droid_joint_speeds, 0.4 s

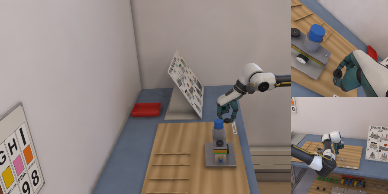R joints 2 55 102 43 -62 22, 465 -491 115, 0 0 -100, 99 -17 0, 10, tips 15 29 124, 16 64 125, 7 45 62, -10 42 56, -22 41 51. Torso joints 355. Base. Camera 737 746 776, 4 -92 -39, -99 0 -12

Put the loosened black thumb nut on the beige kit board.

[0.02, -0.41, -0.36, -0.24, 0.22, -0.32, 1.00, 0.005, 0.002, -0.002, -0.003, 0.001, 0.002, 0.000, 0.000, 0.000, 0.001, 0.004, -0.004, 0.000, 0.000, 0.000, 0.000, 0.000, 0.000, 0.000]
